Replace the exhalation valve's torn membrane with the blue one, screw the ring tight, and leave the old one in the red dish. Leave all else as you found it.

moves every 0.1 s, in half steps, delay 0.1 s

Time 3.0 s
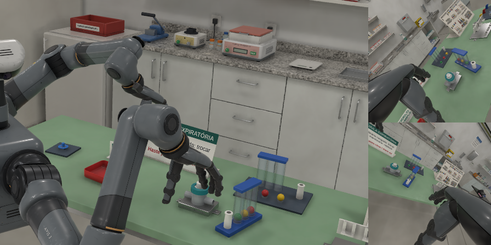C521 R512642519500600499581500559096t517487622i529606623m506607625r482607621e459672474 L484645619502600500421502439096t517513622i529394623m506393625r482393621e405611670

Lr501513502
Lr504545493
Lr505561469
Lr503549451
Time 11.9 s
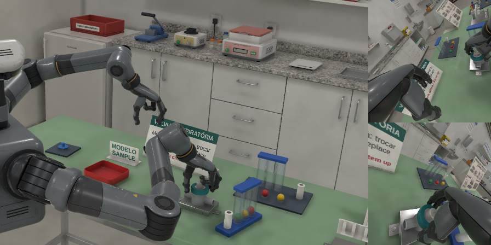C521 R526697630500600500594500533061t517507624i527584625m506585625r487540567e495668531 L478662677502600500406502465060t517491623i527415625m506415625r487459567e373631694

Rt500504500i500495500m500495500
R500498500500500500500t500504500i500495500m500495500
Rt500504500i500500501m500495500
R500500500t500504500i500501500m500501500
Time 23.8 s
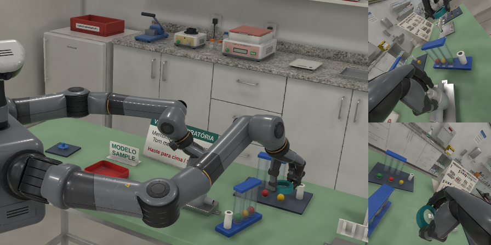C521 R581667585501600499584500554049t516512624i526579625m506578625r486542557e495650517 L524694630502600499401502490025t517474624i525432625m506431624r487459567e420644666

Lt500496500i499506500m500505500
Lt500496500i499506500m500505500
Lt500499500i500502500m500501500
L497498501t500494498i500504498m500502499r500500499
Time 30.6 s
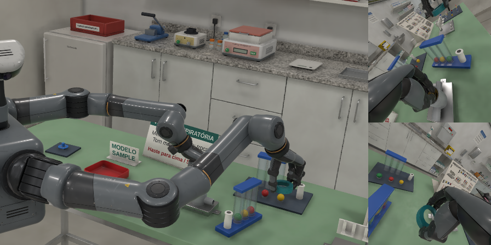C521 R581667585501600499584500554049t517512623i526579625m506578625r486542557e495650517 L524697630502600499401502489002t517462622i524445623m506441623r487458557e420645666

L500500500r500499499
L500486500t500493498i500503499
L499468502
L491452506500498500500i500504499m500506498
L474448514500496500500t500495498i500503499m500505498
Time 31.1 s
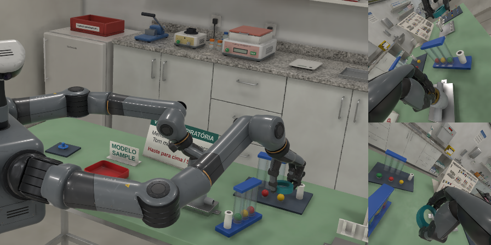C521 R581668585501600499584500554049t517512623i526579625m506578625r486542557e495650517 L523691630502600499401502489002t517462622i524445623m506441624r486458557e420642667

L445466530500492500500
L421486545500488500500t501493498
L411496553500486500500t501491498i500503499m500505498
L408500553499484502500
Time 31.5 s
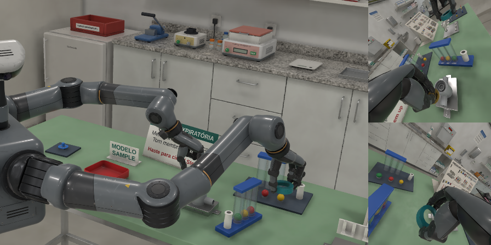C521 R581667585501600499584500554049t517512623i526579625m506578625r486542557e495650517 L508686639503600500402503481002t517462622i524445623m506442624r486458557e407637679

L406502552499484502500
L406502552501486503500
L409502552501486503500i500505499m500507497
L411502553499484502500
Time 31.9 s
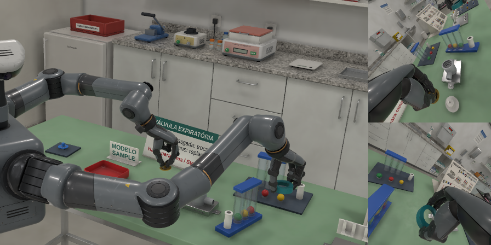C521 R581667585501600499584500554049t517512623i526579625m506578625r486542557e495650517 L490686648503600500404503471002t517462622i524445624m506441624r486458557e389635690

L410502554499484502500
L409502552501486503500
L408500553501486503500t501490497
L408500556499484502500
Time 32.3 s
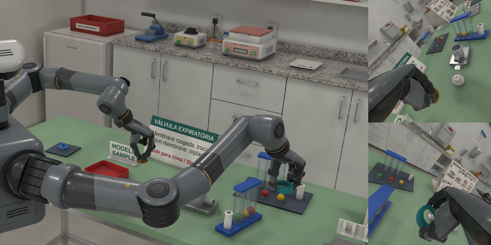C521 R581667585501600499584500554049t517512623i526579625m506578625r486542557e495650517 L470687660503600500408503460001t517462623i524446624m506442624r486458557e367633695

L410502554499484502500
L412510551501486503500
L427534542501488503500
L444554532499490502500
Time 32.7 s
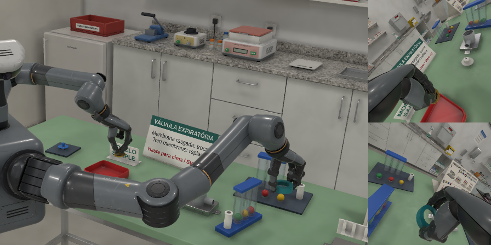C521 R581667585501600499584500555049t517512623i526579625m506578625r486542557e495650517 L449690672503600500414503449001t517462623i524446624m506442624r486458557e346631694

L469554520t500492498i500503499m500506498
L489540509t500494498i500502499
L499520502
L500506500
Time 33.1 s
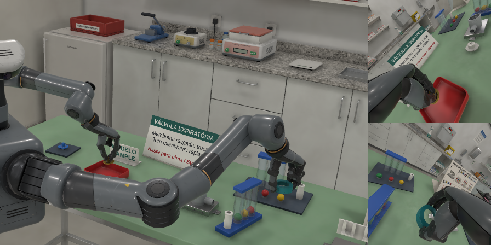C521 R581667585501600499584500554049t517512623i526579625m506578625r486542557e495650517 L445699674502600500415502447002t517462623i524446624m506442624r486458557e342633693

hold
Rt501530494i499484497
L500502500
L502518501t500492497i500503499
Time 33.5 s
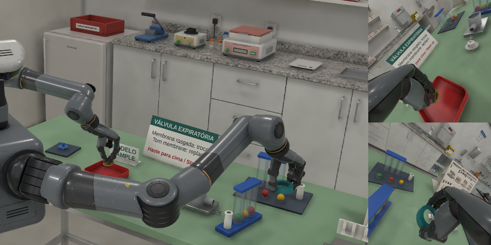C521 R581667585501600499584500554049t515512623i526579625m506578625r486542557e495650517 L445699674502600500415502447002t517462623i524446624m506442624r486458557e342633693

L502534501
L502544501
L500546500m500507497
L500536500t501491497
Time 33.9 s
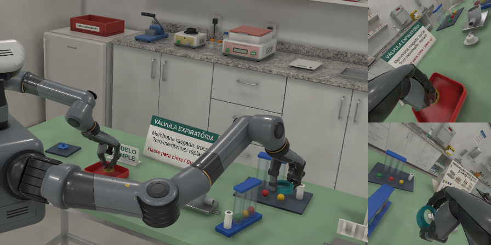C521 R581667585501600499584500554049t515512623i526578625m506578625r486542557e495650517 L445708675502600500415502447001t517462623i524446624m506442624r486458557e344636695

L498524499
Rt504530494 L498512499i500503499
Lt501490497i500504499
Lm500508497
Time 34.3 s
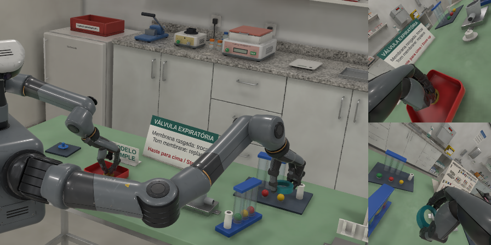C521 R581667584501600499584499554049t516512623i526578625m506578625r486542557e495650517 L445711675503600500415502447001t517462622i524446624m506442624r486458557e345637695

hold
Lt500493498i500503499m500506498
L498504499t500497499i500501499m500502499
L497502501t500501500i500499500m500499500
Lt500501500i500498500m500499500
Lt500502500i500498500m500498500
Lt500502500i500497500m500498500
L498498499t500507500i501492500m500494500r500501502
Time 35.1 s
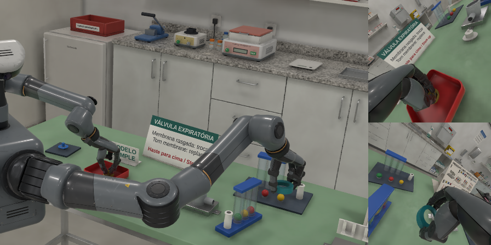C521 R581667585501600499584500554049t516512623i526578625m506578625r486542557e495650517 L445711675502600500415502447007t517464623i524443624m506439625r486458557e345637695

L498482499t500512501i502484501m500488500r500501505
Rt505530494 L499460502t500513501i502482501m500486500r500502506
L495434507i501489501m500492500r500501506
L487418515500496500500t500505500i500497500m500498500r500501505
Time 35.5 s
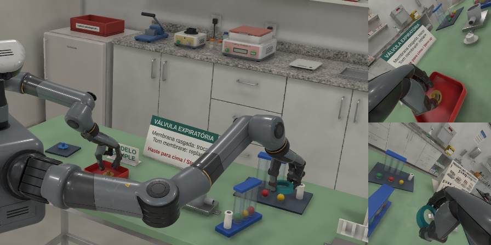C521 R581667585501600499584500554049t517512624i526579625m506578625r486542557e495650517 L444702675502600500415502447034t517477624i526426625m506426625r487460563e342634694

L477432533500486500500t500503500
L468456551500474500500r500500502
L458480568500466500500
L449496574499464502500r500500501
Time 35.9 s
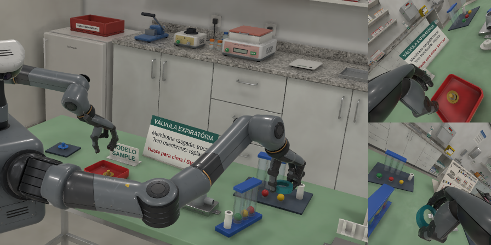C521 R581667585501600499584500554049t518512624i526579625m506577625r486542557e495650517 L438692685503600501426502433036t517479624i526427625m506427625r487460566e333629689

L439500575499464502500
Rt502530494 L434498571500464500500
L429498568502464501500
L426500566502464501500
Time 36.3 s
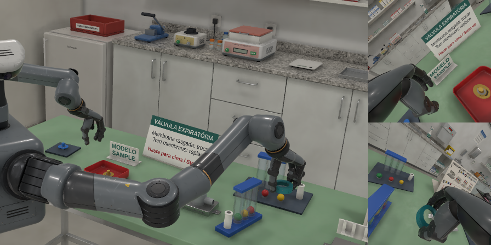C521 R581667585501600499584500554049t517512624i526579625m506577625r486542557e495650517 L421692703502600501450502414036t517479624i526427625m506427625r487460567e322626683

L426498566500462500500
L424498565500462500500
L427500564502464501500
L430502564501464503500
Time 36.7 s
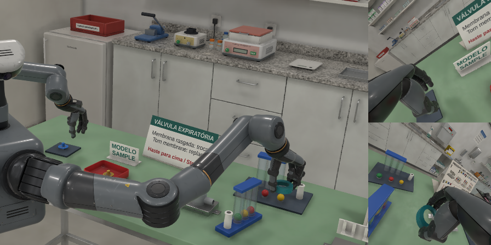C521 R581667585501600499584500554049t517512624i526579625m506577625r486542557e495650517 L407691715502600502473502404036t517479624i526427625m506427625r487460567e314623675

L438508559499466502500e486500488
L449518550500470500500e492506497
L469526532502482501500
Rt501530494 L484530513
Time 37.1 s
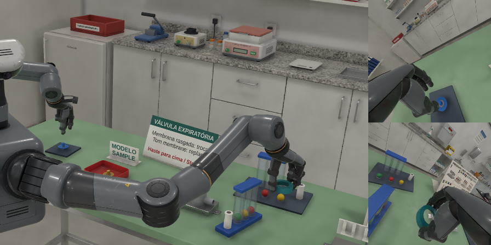C521 R581667585501600499584499554049t517512624i526579625m506577625r486542557e495649516 L396695725501600502493502400036t517479624i526427625m506427625r487460567e313623673

L495520504
L500506500
hold
hold
L499510494t500494500i499506500m500506500
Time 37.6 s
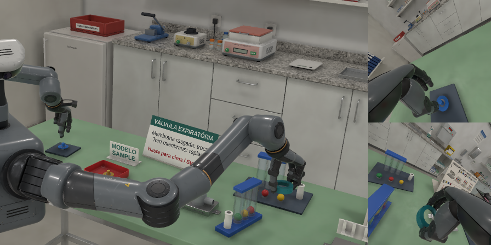C521 R581667585501600499584500554049t516512623i526578625m506578625r486542557e495650516 L396698726501600502494502400036t517479624i526427625m506427625r487460567e313623674

L498520489t500490500i499511500m500510500
L499526487t500495499i500502499m500502499r500500499
L498528492t500499500i500502500m500501500r500499500
L499528494t500497500i500503500m500503500r500499500
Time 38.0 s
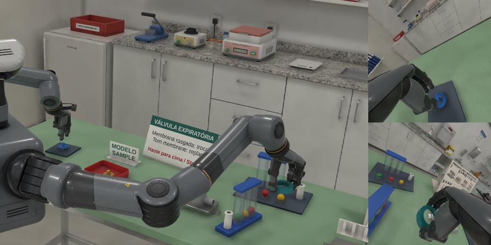C521 R581667585501600499584500554049t516512623i526578625m506578625r486542557e495650516 L395703724501600502493502400024t517473623i525433624m506432624r487460566e313623674

L498526496t500497500i500504500m500504500
L498520499t500499500i500502500m500501500r500501500
L498514499t500499500i500501500m500501500r500501500
Lt500495498i500503499m500503499r500500499
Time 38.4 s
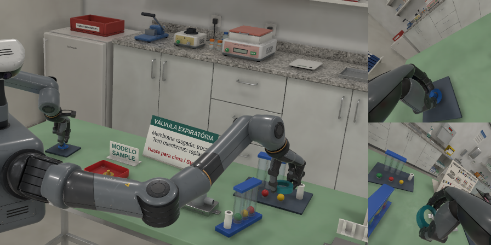C521 R581667585501600499584500554049t516512623i526578625m506578625r486542557e495650516 L395708723501600502493502400019t517471623i525436625m506435624r487460567e314624675

Lt500499500i500501500m500502500r500500501
Lt500497500i500502500r500500499
Lt501494499i500503499m500502499r500500498
Lt500498500i500502500m500503500r500500501
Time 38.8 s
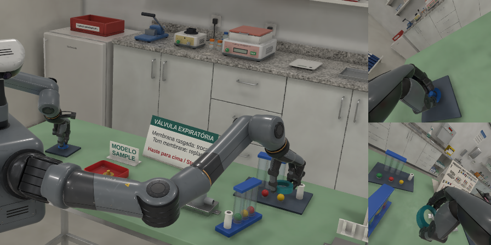C521 R581667585501600499584500554049t516512623i526578625m506578625r486542557e495650516 L395708723501600502493502400012t517467623i525439624m506438624r487460566e314624675

Rt504530494 L500502500t500498500i500504500m500504500r500500501
Lt499504501i500498501m500503501
L500502500m500504501
Lm500504500
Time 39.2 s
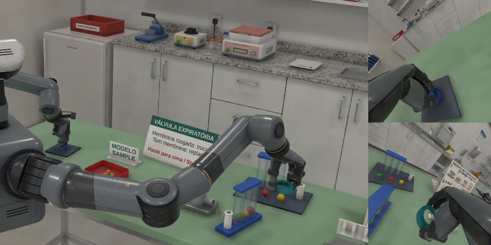C521 R581667585501600499584500554049t517512624i526578625m506578625r486542557e495650516 L395708723501600502493502400010t517468623i525439625m506442625r487460567e314624676

Lm500505500
Lt500499500i500501500
Lt501494499i500504499m500502499r500500499
L500498500t500498500i500503500m500502500r500499500
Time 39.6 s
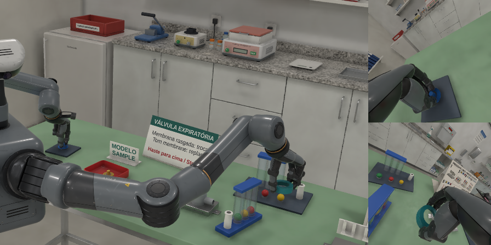C521 R581667585501600499584500554049t517512624i526578625m506578625r486542557e495650516 L395708723501600502493502400009t517468623i525438625m506446625r487460567e314624676

L500482500t500496500i500505500m500502500r500500501
L501460498t500501500i500499500m500499500r500500501
L506436495t501495499i500502499m500501499r500500499
L518418488500502500500t501491497i500504498m500504498r500500497
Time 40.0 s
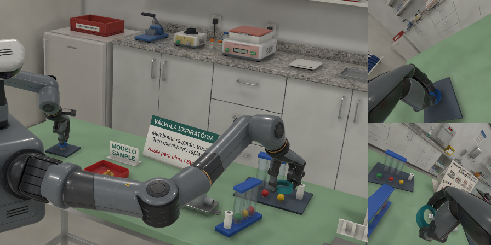C521 R581667585501600499584500554049t517512624i526578625m506578625r486542557e495650516 L395702723501600502493502400005t517466623i525441625m506447624r487460567e313623673

L542424470500512500500t501488496i500506498m500505497
L565442455500522500500r500500497
L579468445498526499500i499508498m500503499r500500497
L588488439498528499500m500502500r500500497
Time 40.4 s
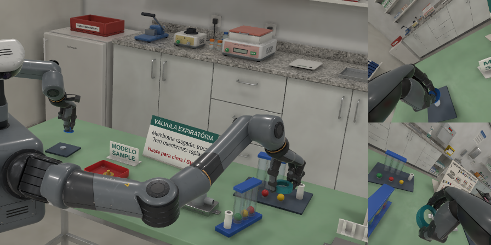C521 R581667585501600499584500554049t517512624i526578625m506578625r486542557e495650516 L408687714501600502480502402000t516462622i525441625m506451622r487459563e316623677

L587498436500528500500i499508497m500501500r500500497
L584498437500528500500i499509497m500501500r500500497
L586498435500526500500
L587498436500526500500t502491497r500499497
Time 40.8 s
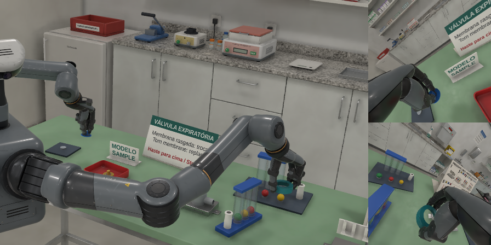C521 R581667585501600499584500554049t517512624i526578625m506578625r486542557e495650516 L427686700501600501460502408000t516462622i525441625m506451623r487459559e329627687

L587500436499528497500e576516535
L587500436499528497500e580512528
L584498437500526500500r500499499e585510524
L583500435500526500500e586514520
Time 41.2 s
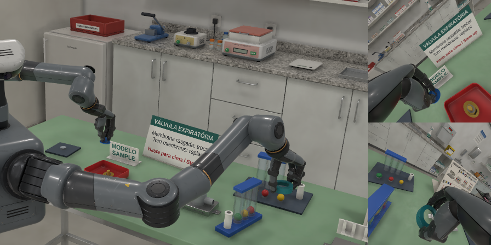C521 R581667585501600499584500554049t517512624i526578625m506578625r486542557e495650517 L444686688502600501444502417000t516462622i525441625m506451623r487458557e347631694

L583500435501526498500
L583500435499526497500
L586500435498528499500
L586500435500528500500
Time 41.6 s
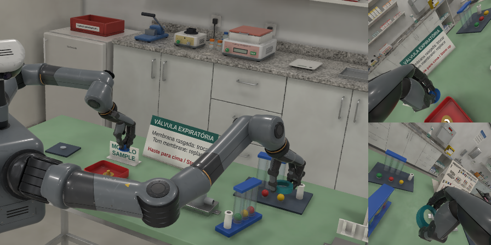C521 R581667585501600499584499554049t517512624i526578625m506578625r486542557e495650516 L465686672502600500426501432000t516462622i525441625m506451623r486458557e367634696

Rt502530494i499484497 L584502437501526498500
L584500437499526497500
L582498437499528497500
L581498439501528498500
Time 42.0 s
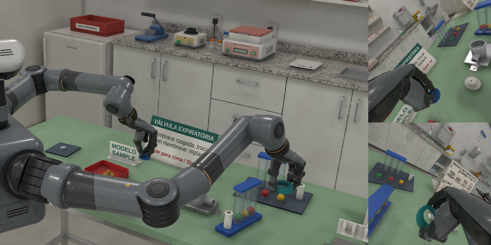C521 R581667585501600499584500554049t517512623i526578625m506578625r486542557e495650516 L482687660502600500415501447000t516462622i525441625m506451623r486458557e386637692

L583498438499526497500
L585500439498526499500
L589498437498526499500
L587496436499526497500
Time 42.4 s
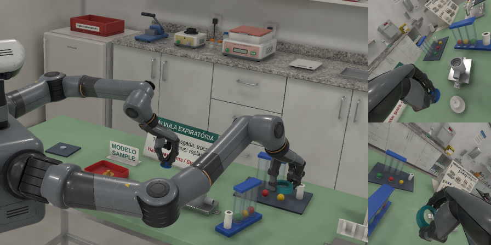C521 R581667585501600499584500554049t516512623i526578625m506578625r486542557e495650516 L500686647501600499406501465000t516462622i525441625m506451623r486458557e404639682

L587496436499528497500
L585500439499526497500
L570512451499520497500
L551522464499516497500t503491497i499510496
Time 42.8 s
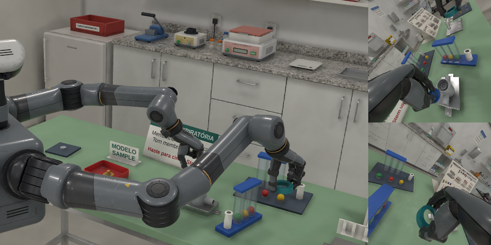C521 R581667584501600499584500554049t516512623i526578625m506578625r486542557e495650516 L519687633501600499401501484000t516462622i525441625m506451623r486458557e418642668

L527528485
L507530500
L498518506
L498506503
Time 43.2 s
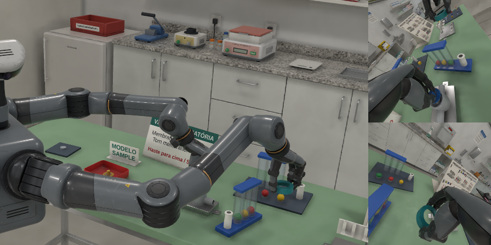C521 R581667585501600499584500554049t516512623i526578625m506578625r486542557e495650516 L524693630502600499401502490000t517462622i525442624m506452623r486458557e421645665

L499502502501500498500
hold
hold
hold
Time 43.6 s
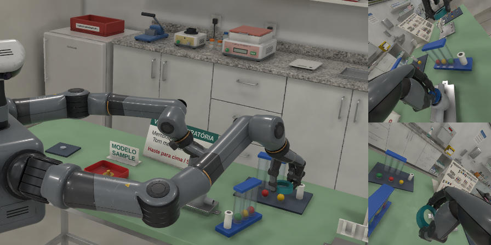C521 R581667585501600499584500554049t516512623i526578625m506578625r486542557e495650517 L524693630502600499401502490000t517462622i525442624m506452623r486458557e420645666

hold
L498502503
L498506506
L499512504m500499501
L499514502
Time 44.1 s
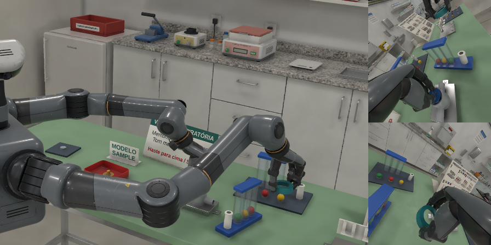C521 R581667585501600499584500554049t516512623i526578625m506578625r486542557e495650517 L524695631502600499401502489000t517462622i525441624m506451623r486458557e420646666

L498514499
L500514500
L499512502
hold
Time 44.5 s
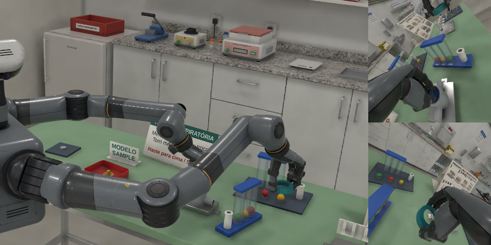C521 R581667585501600499584500554049t516512623i526578625m506578625r486542557e495650516 L524697631503600499401503490000t517463622i525442624m506451624r486458557e420647666

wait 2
L500500500t501495499i500505499
L500498500t500499500i500501500
L500496500t500501500i500499500m500499500
L500492500t500502500i500498500m500498500
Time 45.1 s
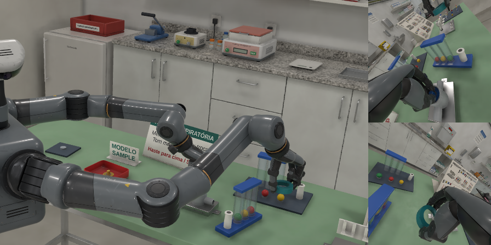C521 R581667585501600499584500554049t516512623i526578625m506578625r486542557e495650517 L524697631503600499401502490001t517464623i525441625m506451624r486458557e420647666

L500480500t500502500i500498500m500497500
L497466501t500503500i500498500m500496501
L480452508t500509500i501492499m500484500r500501504
L458448515t500515501i501487500m500479501r500501505
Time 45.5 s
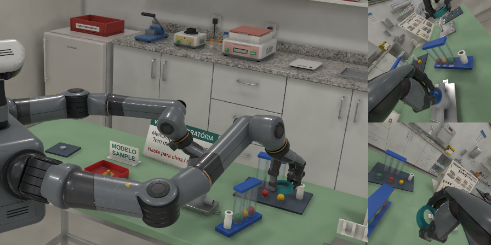C521 R581667585501600499584500554049t516512623i526578625m506578625r486542557e495650517 L523692631503600499401502490007t517466623i525438625m506447624r486458557e419644668

L431466526t500518501i502483500m500478501r500501505
L414488531t500512501i501490501m500485501r500501505
L407508533t500506500i500495500r500501505
L413520532
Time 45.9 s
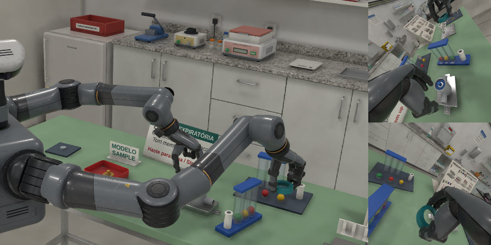C521 R581667585501600499584500554049t516512623i526578625m506578625r486542557e495650517 L508686637503600500401503489044t517484624i526422625m506423625r487459564e405641681

L431542526
L454560517
L476556508
L492540502
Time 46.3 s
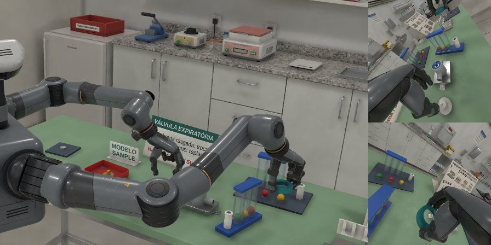C521 R581667585501600499584500554049t516512623i526578625m506578625r486542557e495650517 L494697641503600499401503490046t516484624i526422625m506422625r487460566e396645688

L498522499
hold
hold
hold
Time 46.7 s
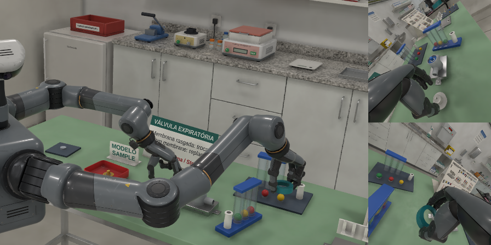C521 R581667585501600499584500554049t516512623i526578625m506578625r486542557e495650517 L494700641503600499401502489046t516484624i526422625m506422625r487460566e396646688

L501510503t500497500i500503500m500503500
L501522503t500494500i500505500m500505500
L499528504m500505500
L499530504t500498500i500501500m500501500
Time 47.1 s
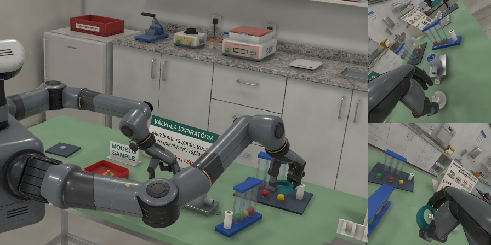C521 R581667585501600499584500554049t516512623i526578625m506578625r486542557e495650516 L494703642502600499401502490037t517480624i526426625m506426625r487460566e396647688

L498530503t501494499i500503500m500503499r500500499
L499528502t500499500i500501500m500501500r500500501
L500522500t501495499i500504499m500504499r500500499
L501514498t500502500i500501500m500500501r500500501
